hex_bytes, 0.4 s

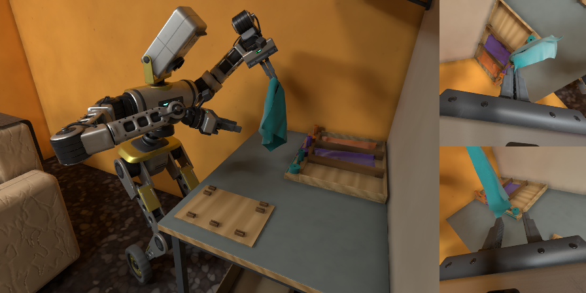R 48 331 833, 90 34 27, 29 0 -96, 36. L 187 197 963, 53 85 -4, -84 53 5, 2. Base. Camera 1321, 0 44 90, 100 1 0

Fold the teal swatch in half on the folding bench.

800800800800800800ACA800800800800800800FFF800800800
